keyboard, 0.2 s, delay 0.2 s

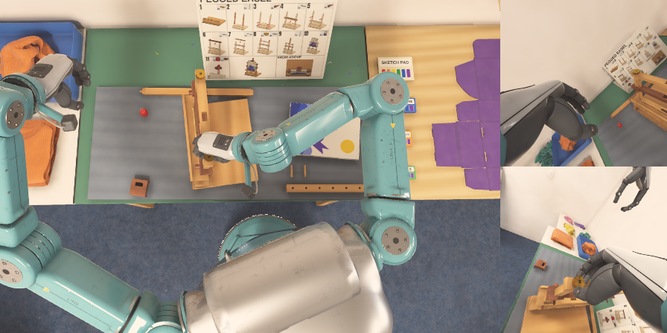R -93 822 173, -20 98 -3, -89 -17 42, 15, tips 13 33 123, 24 65 125, 7 62 124. L -336 646 265, 0 100 0, -5 0 -100, 33, tips 15 -23 125, 24 -70 125, 7 -71 126. Base. Camera 1154, 0 98 18, 100 0 0

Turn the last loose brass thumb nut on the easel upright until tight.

R> s1 k1 e7 x14 thumb -4 -15 5 index 2 10 3 middle 0 6 2
